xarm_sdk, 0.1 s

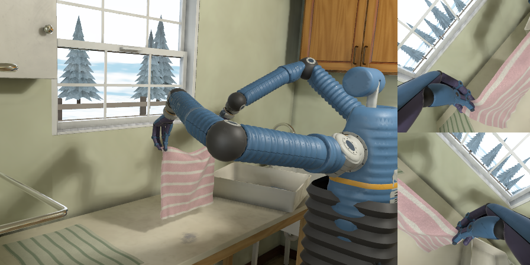R 645 184 359, -1 6 -100, 100 2 -1, 0, tips 15 32 144, 24 47 143, 6 47 143, -11 41 138. L 643 509 377, 0 0 -100, -99 13 0, 0, tips 15 -34 144, 24 -43 143, 6 -47 143, -11 -42 137. Camera -521 1585 703, 66 -73 -16, -73 -68 5
right.set_servo_cartesian([644.6, 183.5, 359.4, -179.6, -3.2, 91.3])
right.set_gripper_position(0)
right.move_thumb(15.2, 31.6, 144.0)
right.move_index(23.8, 46.6, 143.3)
right.move_middle(5.7, 46.7, 143.0)
right.move_ring(-10.8, 41.5, 137.9)
left.set_servo_cartesian([642.9, 509.2, 377.0, 179.8, 0.2, -97.5])
left.set_gripper_position(0)
left.move_thumb(14.5, -33.9, 144.0)
left.move_index(24.2, -43.3, 143.0)
left.move_middle(6.3, -46.8, 143.1)
left.move_ring(-10.7, -41.6, 137.4)

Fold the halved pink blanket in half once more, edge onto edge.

right.set_servo_cartesian([642.9, 181.0, 361.1, -179.8, -0.6, 90.4])
right.move_thumb(15.8, 45.6, 143.0)
right.move_index(21.3, 37.9, 139.4)
right.move_middle(5.5, 41.6, 140.5)
right.move_ring(-10.8, 41.4, 137.9)
left.set_servo_cartesian([640.5, 512.7, 364.9, 180.2, 0.1, -91.3])
left.move_thumb(15.6, -47.4, 142.9)
left.move_index(21.2, -34.0, 139.3)
left.move_middle(5.7, -40.8, 139.8)
left.move_ring(-10.6, -42.4, 137.4)
